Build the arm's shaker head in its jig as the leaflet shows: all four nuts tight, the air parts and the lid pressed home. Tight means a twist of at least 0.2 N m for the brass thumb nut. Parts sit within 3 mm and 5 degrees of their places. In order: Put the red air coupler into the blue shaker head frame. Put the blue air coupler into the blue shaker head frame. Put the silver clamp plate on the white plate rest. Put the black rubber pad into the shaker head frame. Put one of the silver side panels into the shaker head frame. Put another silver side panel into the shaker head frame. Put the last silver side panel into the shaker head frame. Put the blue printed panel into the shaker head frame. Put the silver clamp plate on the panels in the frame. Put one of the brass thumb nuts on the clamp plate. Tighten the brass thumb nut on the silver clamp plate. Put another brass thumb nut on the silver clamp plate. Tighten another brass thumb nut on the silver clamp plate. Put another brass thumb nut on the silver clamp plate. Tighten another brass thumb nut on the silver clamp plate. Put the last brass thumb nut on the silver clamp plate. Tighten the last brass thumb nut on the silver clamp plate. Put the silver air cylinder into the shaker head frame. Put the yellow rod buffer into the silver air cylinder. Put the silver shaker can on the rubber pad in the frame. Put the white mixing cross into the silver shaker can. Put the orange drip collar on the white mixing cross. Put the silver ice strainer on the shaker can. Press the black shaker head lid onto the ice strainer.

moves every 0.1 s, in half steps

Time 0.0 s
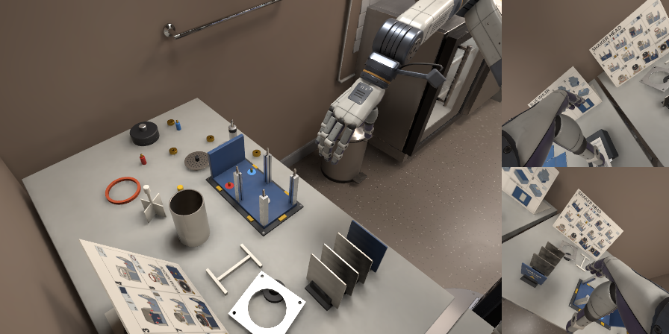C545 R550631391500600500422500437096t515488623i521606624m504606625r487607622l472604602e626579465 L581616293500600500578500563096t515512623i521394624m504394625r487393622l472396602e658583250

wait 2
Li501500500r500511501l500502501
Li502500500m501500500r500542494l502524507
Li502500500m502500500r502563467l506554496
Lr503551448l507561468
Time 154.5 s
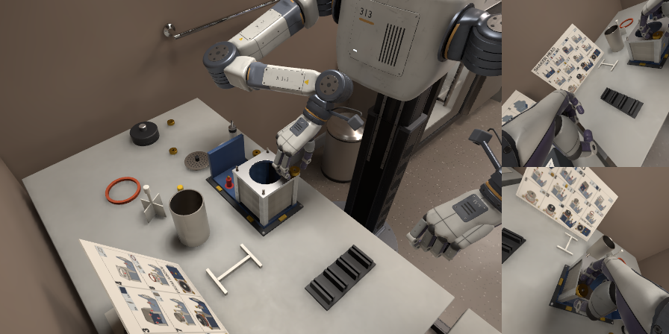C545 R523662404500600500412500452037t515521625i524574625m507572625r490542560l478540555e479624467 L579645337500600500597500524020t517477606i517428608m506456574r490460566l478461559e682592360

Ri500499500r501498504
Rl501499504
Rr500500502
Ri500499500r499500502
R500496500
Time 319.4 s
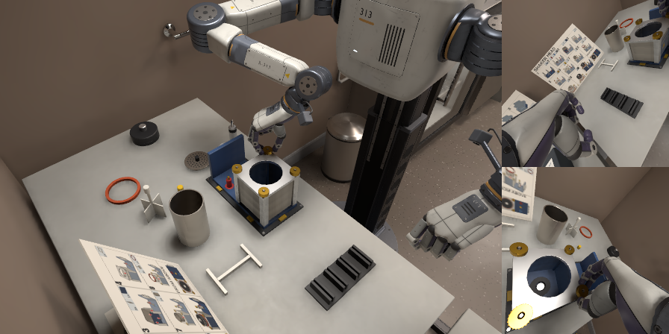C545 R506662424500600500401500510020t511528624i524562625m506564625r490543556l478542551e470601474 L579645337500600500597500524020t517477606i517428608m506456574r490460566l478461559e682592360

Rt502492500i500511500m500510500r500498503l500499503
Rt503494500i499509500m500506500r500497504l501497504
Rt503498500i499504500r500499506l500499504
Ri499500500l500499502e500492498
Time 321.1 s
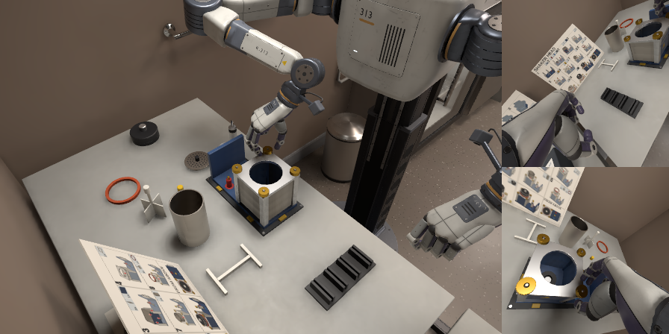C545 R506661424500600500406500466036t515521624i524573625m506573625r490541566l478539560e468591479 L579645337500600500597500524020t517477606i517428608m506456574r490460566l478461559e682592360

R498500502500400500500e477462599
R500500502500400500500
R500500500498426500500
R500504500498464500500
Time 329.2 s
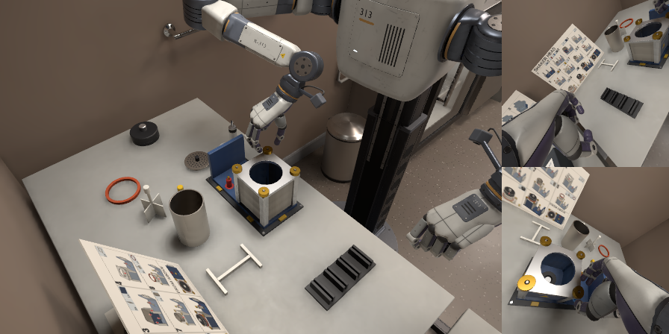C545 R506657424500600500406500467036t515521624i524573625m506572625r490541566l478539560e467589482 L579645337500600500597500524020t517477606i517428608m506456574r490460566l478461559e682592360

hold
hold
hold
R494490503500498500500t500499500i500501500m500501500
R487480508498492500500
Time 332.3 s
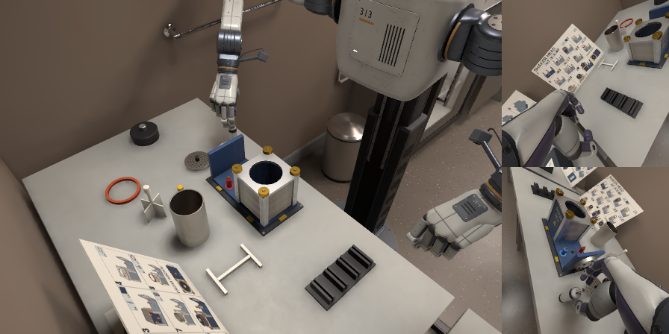C545 R480671468500600501482501402038t515520624i524574625m506573625r490541566l478539560e492596569 L579645337500600500597500524020t517477606i517428608m506456574r490460566l478461559e682592360

R500544500
R500540500
R500534500
R500520500
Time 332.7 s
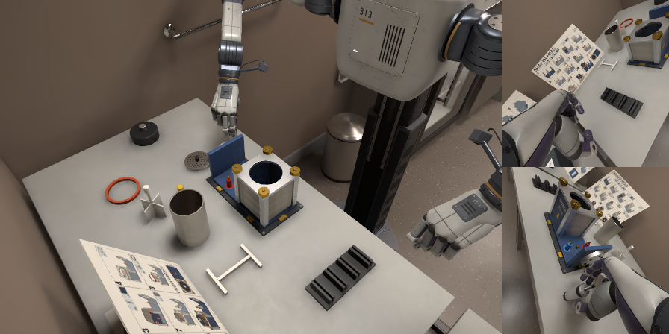C545 R480680468500600501482501402038t515520624i524574625m506573625r490541566l478539560e489596566 L579645337500600500597500524020t517477606i517428608m506456574r490460566l478461559e682592360

hold
R500500500
hold
R500500500
Rt500505500i500495500m500495500
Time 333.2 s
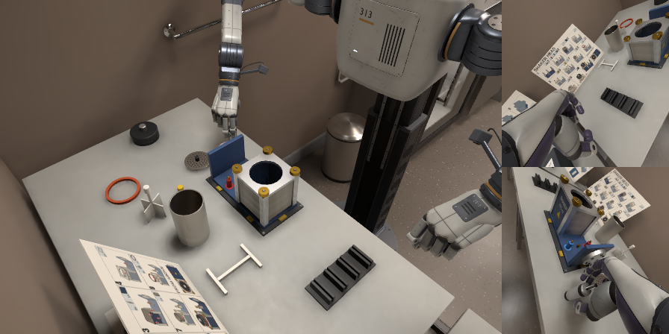C545 R480681468499600501482500402038t515520624i524574625m506573625r490541566l478539560e488596565 L579645337500600500597500524020t517477606i517428608m506456574r490460566l478461559e682592360

hold
Ri500495500m500495500
Rt500504500i500495500m500495500
Ri500495500m500495500
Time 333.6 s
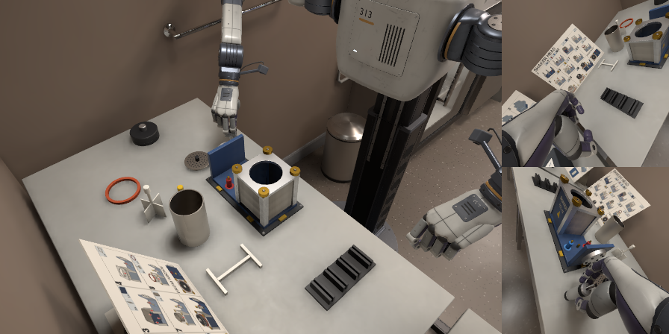C545 R480681468499600501482500402025t515526624i524567625m506566625r490541566l478539560e488596565 L579645337500600500597500524020t517477606i517428608m506456574r490460566l478461559e682592360

Rt500504500i500495500m500495500
Rt500504500i500495500m500495500
Rt500504500i500495500m500495500
Rt500501500i500499500m500499500
Rt501508498i499498499m500497498r500500499l501500499
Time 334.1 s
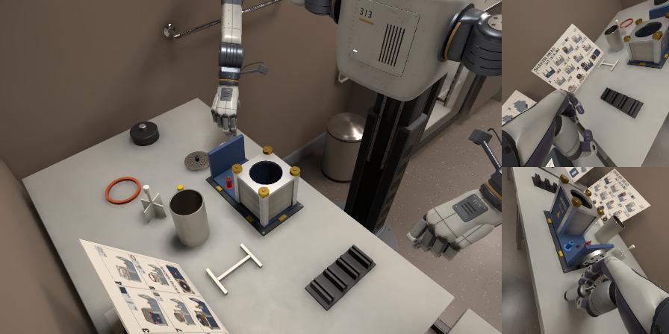C545 R480680468499600501482500402020t515527625i524562626m506562626r490541566l478539560e488596565 L579645337500600500597500524020t517477606i517428608m506456574r490460566l478461559e682592360

Rt502515496i498495498m500495497r500500497l501500497
Rt502518494i498492497m499492496
R500494500t501516495r500500497
R500482500t501517495i499491497m499491496r500500497l501501497
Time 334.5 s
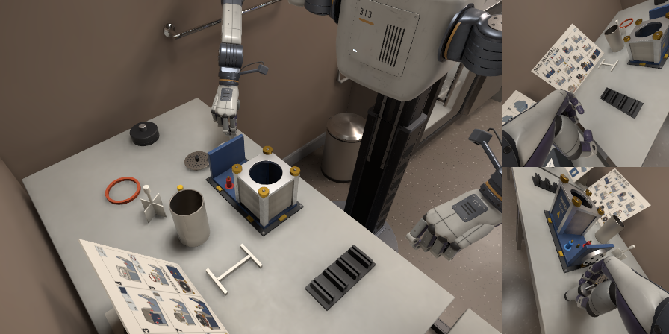C545 R480680468500600501482501402017t515530624i523562625m506562625r490541563l479539557e488596566 L579645337500600500597500524020t517477606i517428608m506456574r490460566l478461559e682592360

R500470500t501516495
R500468500m500491497r500500497
R502474500r500501497l500500498
hold
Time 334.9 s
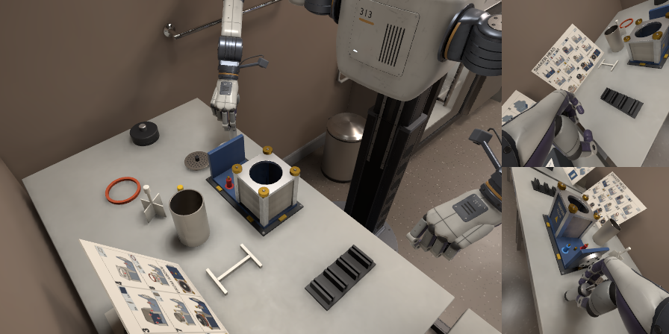C545 R480675468499600501482500402017t515530624i524562625m506562625r490541560l479540554e491596568 L579645337500600500597500524020t517477606i517428608m506456574r490460566l478461559e682592360

Rr500501497l500500498
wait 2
Rr500501499l500501499
hold
R500496500
R500486500
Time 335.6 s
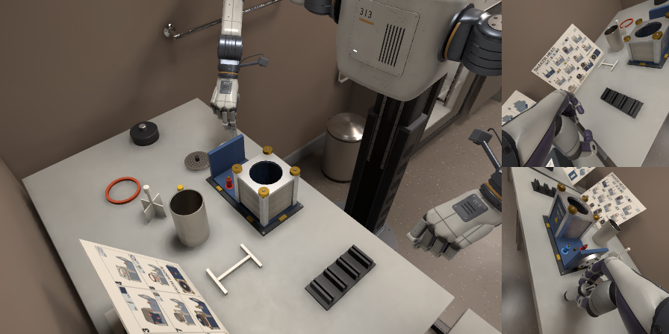C545 R480674468499600501482501402017t515530624i524562625m506562625r490542556l478541551e491596568 L579645337500600500597500524020t517477606i517428608m506456574r490460566l478461559e682592360

R500470498
R501450494500502500500
R504434487
R505418473500504500500
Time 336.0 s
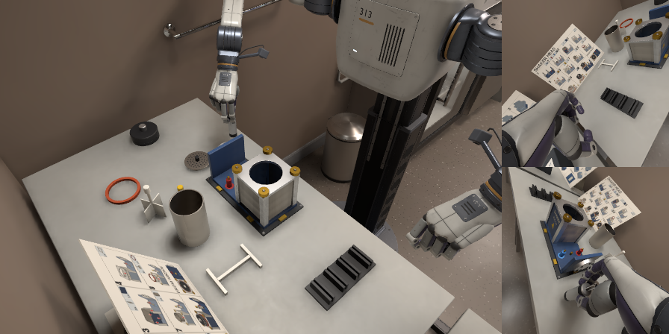C545 R480667467499600500481500402017t515530624i524562625m506562625r490542556l478541551e493596570 L579645337500600500597500524020t517477606i517428608m506456574r490460566l478461559e682592360

R507410456500506500500
R509414434500508500500
R512426415500510500500
R515446400500512500500
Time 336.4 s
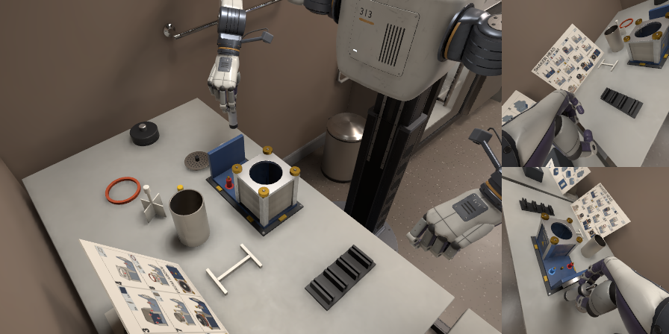C545 R482650457499600500477500403017t515530624i524562625m506562625r490542556l478541551e484592561 L579645337500600500597500524020t517477606i517428608m506456574r490460566l478461559e682592360

R516468392500512500500
R515502398500512500500t500516495l500501499
R515530410500512502500
R510558431498510502500
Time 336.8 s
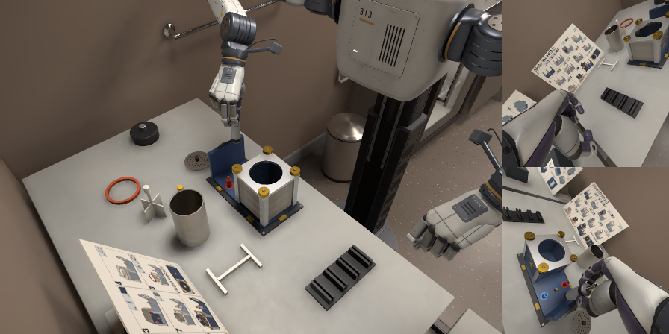C545 R485646437499600501468501405017t515530624i524562625m506562625r490542556l478541551e470588537 L579645337500600500597500524020t517477606i517428608m506456574r490460566l478461559e682592360

R508574452498506500500e476522429
R504582475e486530456
R501578492e491530473
R500564500e498528488
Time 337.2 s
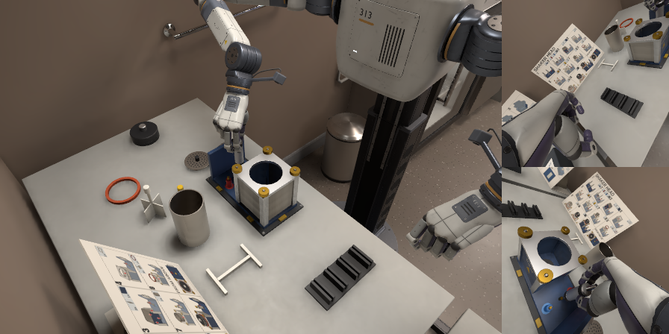C545 R486661428499600501465500406017t514530624i524562625m506562625r490543556l478542550e466593526 L579646337500600500597500524020t517477606i517428608m506456574r490460566l478461559e682593360

R502546502e499522494
R500526500
R500514500
R500506500
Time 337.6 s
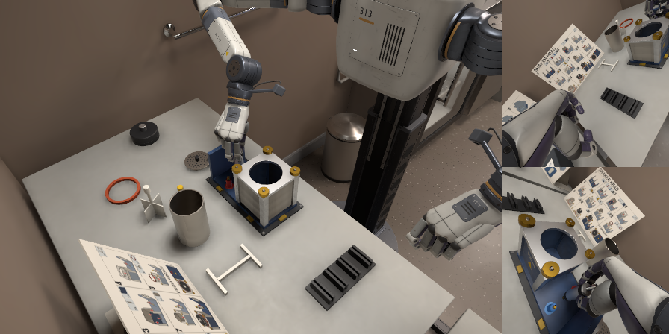C545 R486669428499600500465500406017t514530624i524562625m506562625r490543556l478542550e466596525 L579645337500600500597500524020t517477606i517428608m506456574r490460566l478461559e682592360

R500504502
hold
hold
R500498500
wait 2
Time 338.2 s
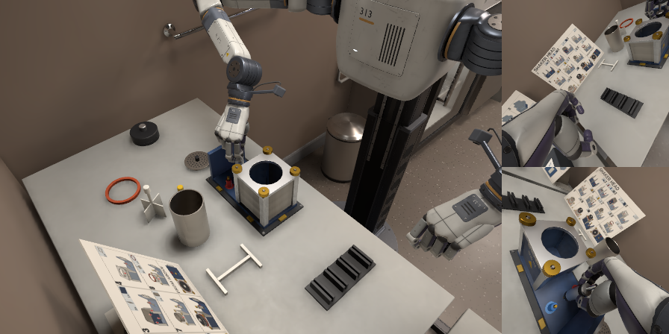C545 R486670428499600500465500406017t514530624i524562625m506562625r490543556l478542550e466596525 L579645337500600500597500524020t517477606i517428608m506456574r490460566l478461559e682592360

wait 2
R500506498500500502500
R502512498501500504500
R502514500
R500512500
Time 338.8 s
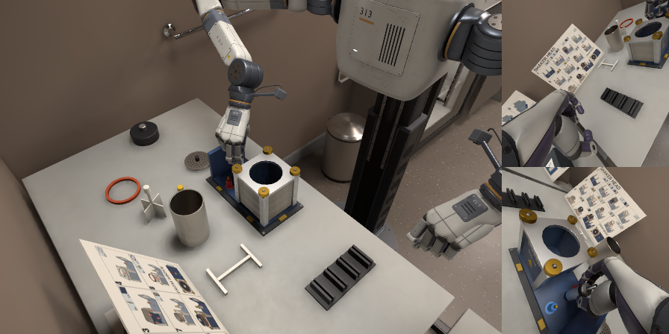C545 R486672428497600501465500406017t514530624i524562625m506562625r490543556l478542550e466598524 L579645337500600500597500524020t517477606i517428608m506456574r490460566l478461559e682592360

R500512500
R500512500
R500508500
hold
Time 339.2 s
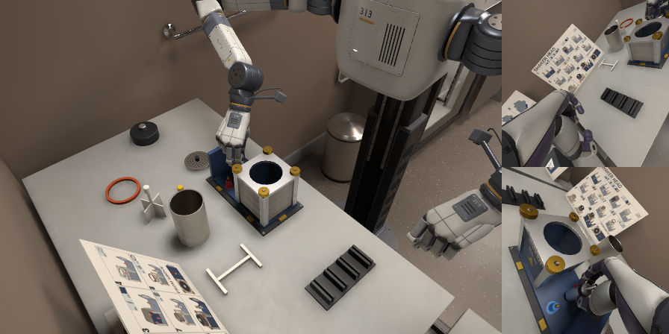C545 R486674428497600501465500406017t514530624i524562625m506562626r490543556l478542550e466599523 L579645337500600500597500524020t517477606i517428608m506456574r490460566l478461559e682592360

hold
hold
R500506500t502523492i498487496m500487494l500500501
R500512500t502526490i498486495m500485493
R500516500t502527490
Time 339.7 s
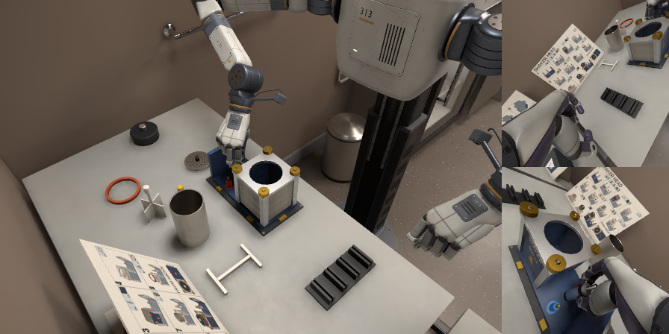C545 R486675428497600501465500406017t514530624i524561625m507562625r490543556l478542551e466600523 L579645337500600500597500524020t517477606i517428608m506456574r490460566l478461559e682592360

R500516500l501500500
R500518500
R500524502t503527490
hold
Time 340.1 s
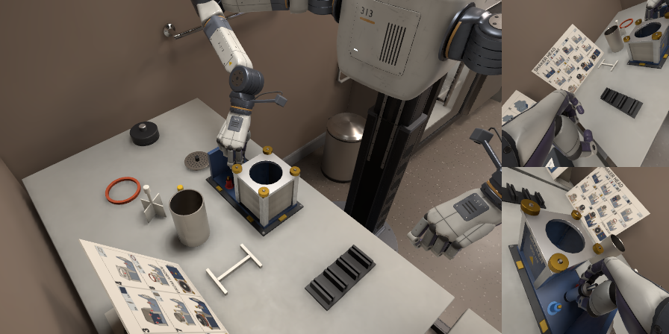C545 R487677427497600500465499406016t514530624i524560625m507561625r490543556l478542551e466601523 L579645338500600500597500524020t517477606i517428608m506456574r490460566l478461559e682592360

hold
R498514502
R498506502
R498498502
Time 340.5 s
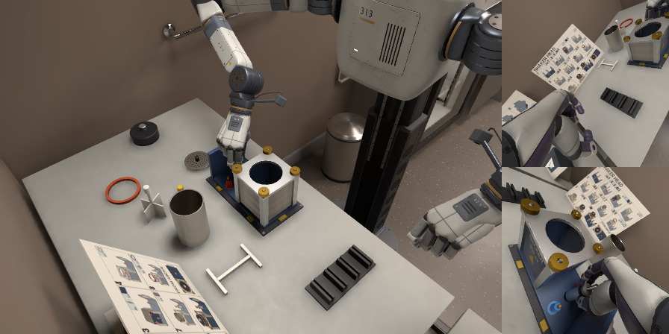C545 R486676428497600500465499406016t514530624i524560625m507561625r490543556l478542551e466601523 L579645337500600500597500524020t517477606i517428608m506456574r490460566l478461559e682592360

R500494500
R500492500
hold
hold
Rt503521493i498490497m499489496
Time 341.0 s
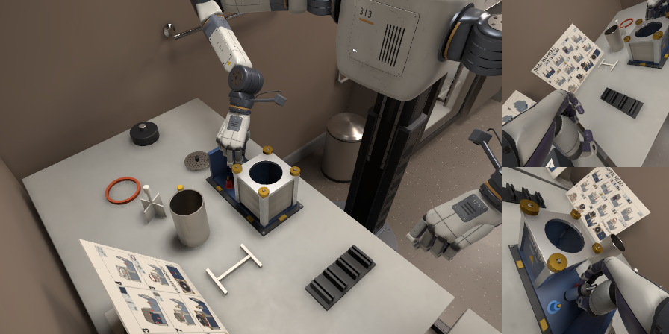C545 R486676428497600501465500406017t514530624i525561625m507562625r490543556l478542551e466600523 L578645337500600500597500524020t517477606i517428608m506456574r490460566l478461559e682592360

Rt501507498i499497499m500496499
Rt500499500i500501500m500501500
Rt500497500i500503500m500503500
Rt500496500i500505500m500505499
Rt500492500i500510500m500511499r500499502l501498502
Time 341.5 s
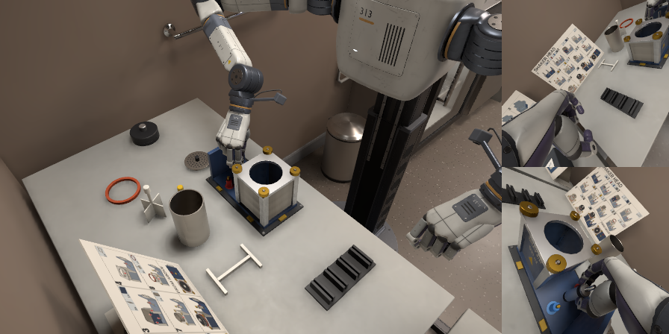C545 R486675427497600500465499406022t514526624i525563625m507564626r490543556l478542551e466600523 L579645337500600500597500524020t517477606i517428608m506456574r490460566l478461559e682592360

Rt501494500i499508500m499508500r500498506l500498505
Rt501497500r500500505l500499504
Rr500499503l500499503
Rr500500502l500500502
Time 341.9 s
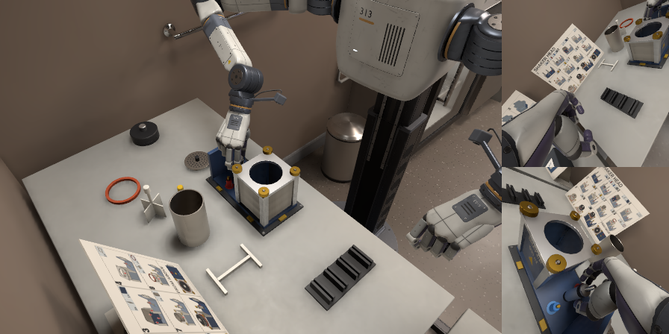C545 R486675428497600501465499406036t515521624i524572625m506573626r490541562l478539556e466600523 L579645337500600500597500524020t517477606i517428608m506456574r490460566l478461559e682592360

hold
Rr500500502l500500502
R500502500r500500502
Rl500500502
R500498500r500500502
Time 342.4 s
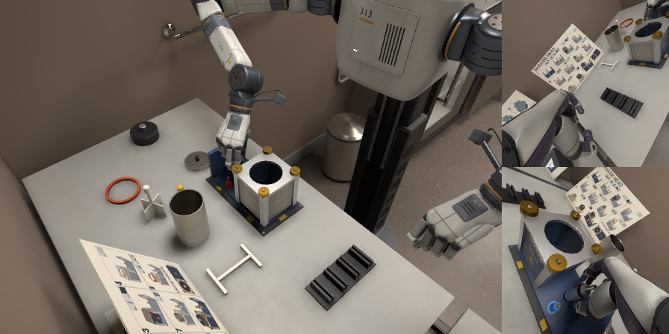C545 R486675428497600501465500406036t515521624i524572625m506573626r490541565l478539559e466600523 L579645337500600500597500524020t517477606i517428608m506456574r490460566l478461559e682592360

R500486500l501500501
R500472500r500499501
R500464500e499474504
R500462500
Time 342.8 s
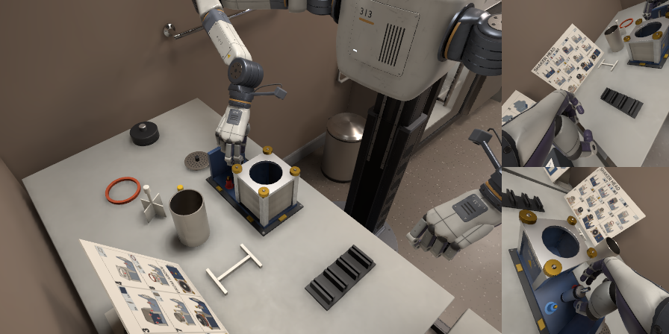C545 R486671428497600500465499406036t515521624i524572625m506573626r490540566l479539559e466597524 L579645337500600500597500524020t517477606i517428608m506456574r490460566l478461559e682592360

R500460500
R500460500
R500462500
R500468500
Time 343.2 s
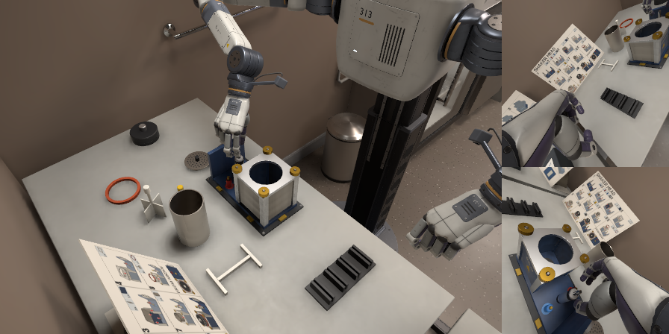C545 R487662428497600500465499406036t515521624i524572625m506573626r490540566l479539559e466593525 L579645337500600500597500524020t517477606i517428608m506456574r490460566l478461559e682592360

R500480500
hold
hold
hold
R491492497t500504499i500499500m500498499
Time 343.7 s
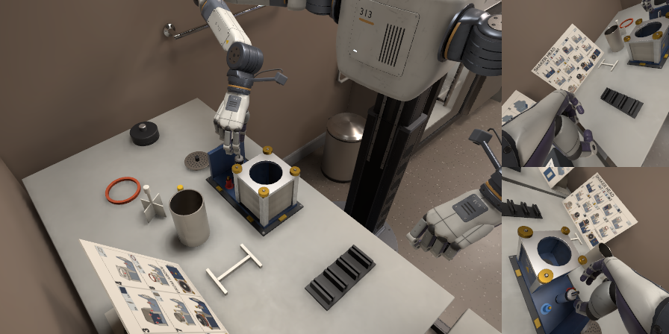C545 R486660428497600501465500406036t515521624i524572625m506573626r490540566l479539559e466592526 L579645337500600500597500524020t517477606i517428608m506456574r490460566l478461559e682592360

R483484497t501510498i499496499m500495498r500500498l500500499
R465482496500496500500t500504500i500498500m500497500r499500500l500499500
R448490495500494498500t501510498i500495499m500495499r500501498l500500498
R425500491500492498500t499496501i500501501m500501501r500500501l500500501
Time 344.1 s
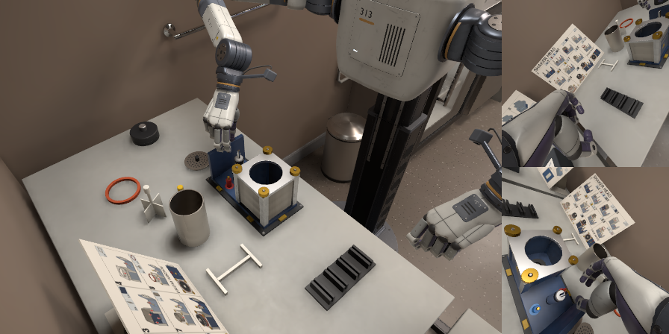C545 R479658427498600500468500405023t516530623i524568625m506568624r490540565l479539558e466591528 L579645337500600500597500524020t517477606i517428608m506456574r490460566l478461559e682592360

R409508487500490498500
R396524483500488498500e499496492 Le502500500
R387540483500488498500e495500481
R394558486500488500500e492510467
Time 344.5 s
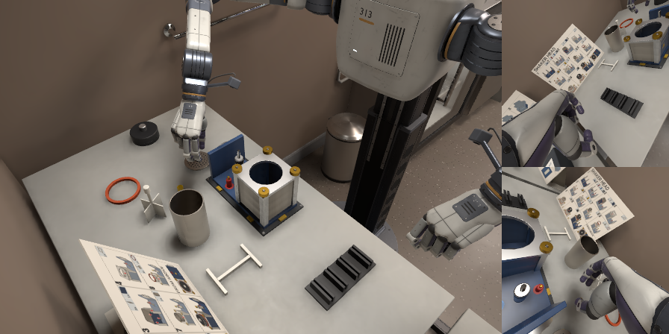C545 R460662424500600500474500403031t515524624i523570626m506570625r490540566l479539560e466590526 L579645337500600500597500524020t517477606i517428608m506456574r490460566l478461559e682592360

R409570489500490500500
R428576492500492500500
R444576493498494500500
R467572496
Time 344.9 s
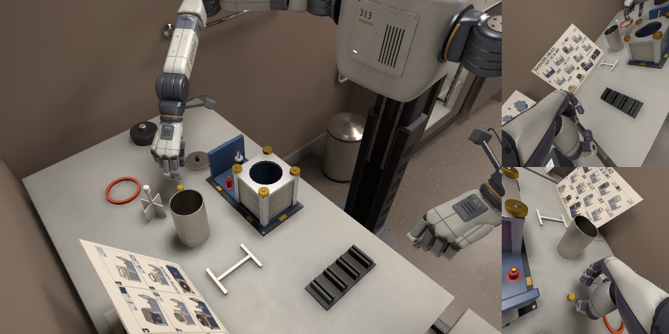C545 R444678422500600500481500402031t515524624i523570626m506570625r490540566l479539560e465596519 L579645337500600500597500524020t517477606i517428608m506456574r490460566l478461559e682593360

R484562499
R494546499
R498530500
R500516500
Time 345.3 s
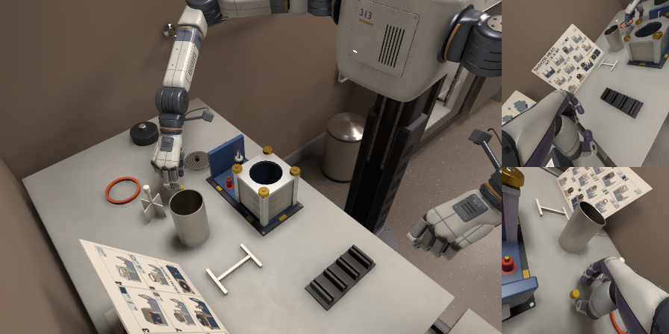C545 R442687421500600500481500402031t515524624i523570626m506570625r490540566l479539560e465601516 L579645337500600500597500524020t517477606i517428608m506456574r490460566l478461559e682593360

R500508500
R500504500
hold
hold
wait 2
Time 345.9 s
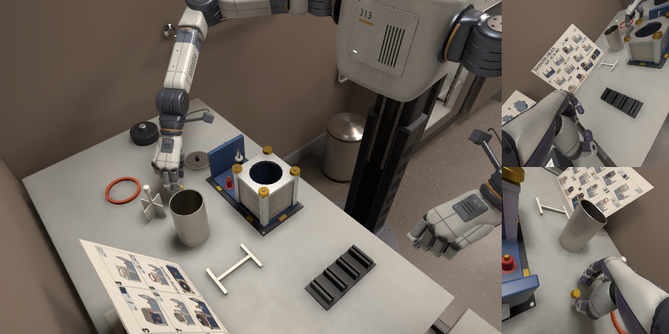C545 R442688421500600500481500402031t515524624i523570626m506570625r490540566l479539560e465602516 L579645337500600500597500524020t517477606i517428608m506456574r490460566l478461559e682593360

R500514500500498500500
R500528502e500510490
R500536502e499512484
R498530500e500510486
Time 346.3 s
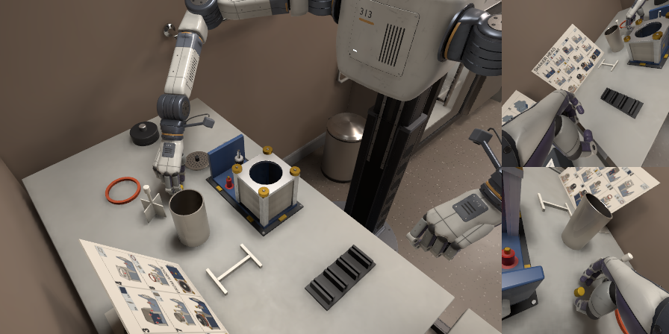C545 R442693422500600500482500402031t515524624i523570626m506570625r490540566l479539560e465603514 L579645337500600500597500524020t517477606i517428608m506456574r490460566l478461559e682592360

R500520500e501510494
Re499504496
hold
hold
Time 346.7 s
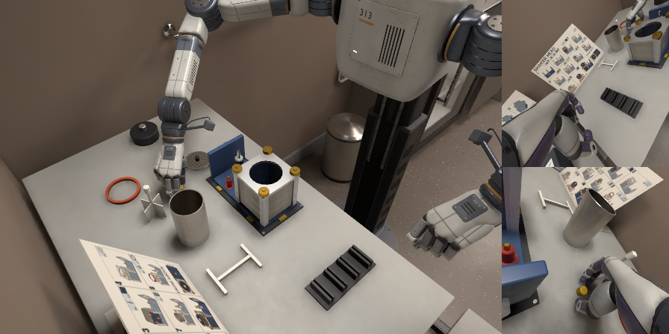C545 R442695422500600500482500402031t515524624i523570626m506570625r490540566l479539560e465605513 L579645337500600500597500524020t517477606i517428608m506456574r490460566l478461559e682593360

hold
Rt500505500i500494500m500495500
hold
Ri500494500m500495500
Rt500504500i500494500m500495500
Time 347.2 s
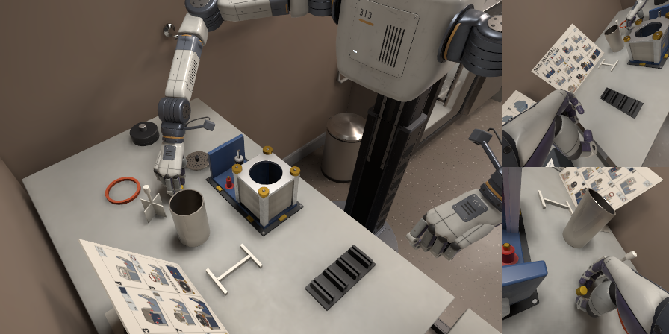C545 R442694422500600500482500402022t515528624i523565626m506566625r490540566l479539560e465604513 L579645337500600500597500524020t517477606i517428608m506456574r490460566l478461559e682592360

Ri500494500m500495500
Rt500503500i500494500m500495500
Rt500504500i500494499m500495500
Rt500499500i500493499m500495500
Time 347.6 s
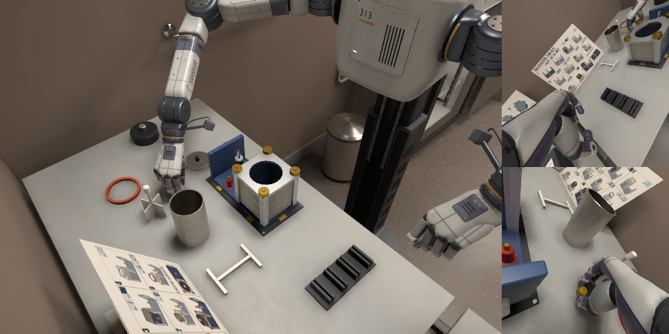C545 R442695422500600500482500402013t515531624i524558626m506560626r490540566l479539560e465604513 L579645337500600500597500524020t517477606i517428608m506456574r490460566l478461559e682592360

Rt500501500i500498500m500499500
Rt501508498i499497499m500498498r500500499l500500499
Rt502517495i499495498m500496497r500500497l500500497
Rt502519494i498492497m500493497l501500497
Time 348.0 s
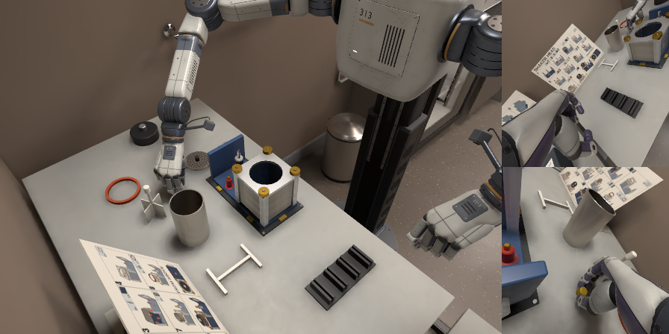C545 R442694422500600500482500402012t515531624i524556626m506559625r490540565l479539559e465604513 L579645337500600500597500524020t517477606i517428608m506456574r490460566l478461559e682592360

R500494500m499492497r500500497
R500482500i498490496m499491496r500500497l501501498
R500472500l501500498
R502468500r500500497l500500498
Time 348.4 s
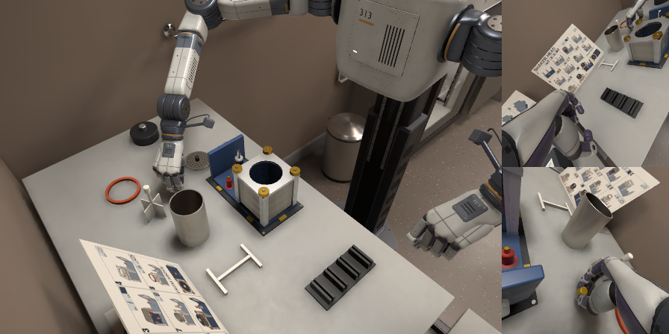C545 R442692422500600500482500402009t515533624i524556626m506558625r490540562l479540556e465603514 L579645337500600500597500524020t517477606i517428608m506456574r490460566l478461559e682592360

R500474500i498492497r500500497l500500498
hold
R500498500502500500500r500501498l500501498
hold
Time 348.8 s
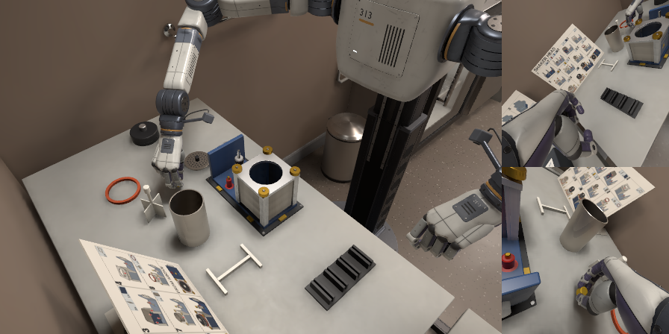C545 R442688422500600500481500402009t515533624i524556625m506558625r491540559l479540553e464602515 L579645337500600500597500524020t517477606i517428608m506456574r490460566l478461559e682592360

hold
Rr499501499l500501499
hold
R500498500
R502486500r500501499l500501499
R506468501
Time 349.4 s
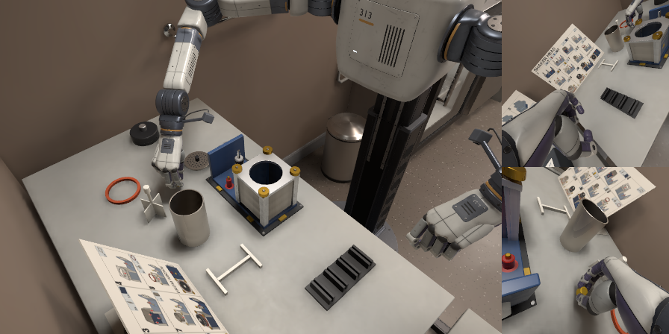C545 R442688422500600501481501402009t515533624i524556625m506558625r490541557l478541552e464601515 L579645337500600500597500524020t517477606i517428608m506456574r490460566l478461559e682592360

R519448503
R533432504
R552418507
R570410508498500498500e509456539
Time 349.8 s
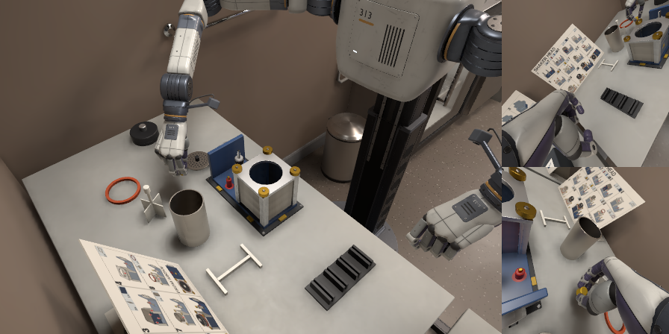C545 R448675422499600500481500402009t515533624i524556625m506558625r490542556l478542551e465595521 L579645337500600500597500524020t517477606i517428608m506456574r490460566l478461559e682592360

R591412511
R606420514
R613440517
R608458516
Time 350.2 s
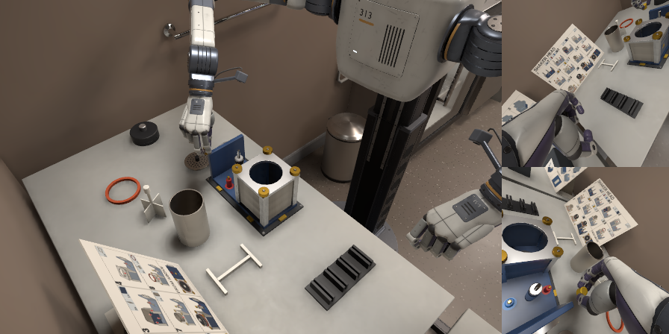C545 R469659425500600499481499402009t515533624i524556625m506558625r490542556l478542551e467589529 L579645337500600500597500524020t517477606i517428608m506456574r490460566l478461559e682593360

R593478512500500498500
R575490509
R554506507
R535514504
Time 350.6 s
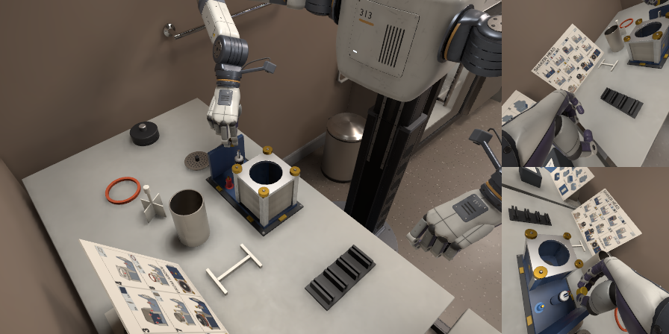C545 R484656427500600499481499402009t515533624i524556625m506558625r490542556l478542551e467589530 L579645337500600500597500524020t517477606i517428608m506456574r490460566l478461559e682593360

R519516503
R506512501
R500508500
R500506500
